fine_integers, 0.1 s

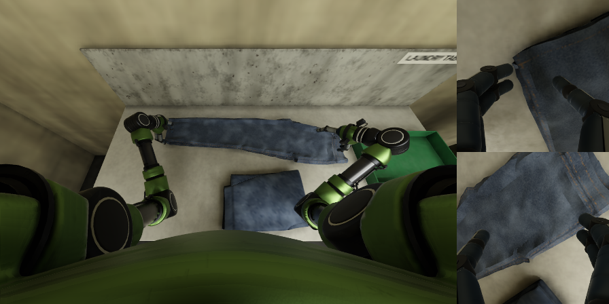R 483 -487 150, 38 0 -93, -60 -76 -25, 115, tips 0 -67 146, 12 65 147, -12 65 147. L 562 337 54, 7 0 -100, 90 -44 7, 50, tips 0 34 145, 12 -33 147, -12 -33 147. Base. Head 0 63. Camera 97 -1 775, 45 0 -89, 0 -100 0
48257,-48720,15005,-27772,10135,-5413,11487,0,-6673,14575,1152,6512,14688,-1152,6537,14686,56183,33698,5444,26292,16419,956,5022,0,3420,14537,1152,-3322,14656,-1152,-3302,14654,0,0,0,15,10997

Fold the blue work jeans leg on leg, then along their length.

48214,-48739,15017,-27771,10135,-5421,11456,0,-6617,14582,1152,6472,14692,-1152,6475,14692,57199,34157,6688,27693,13640,1288,6540,0,4063,14536,1152,-4108,14654,-1152,-4103,14651,-3,14,3,14,10992
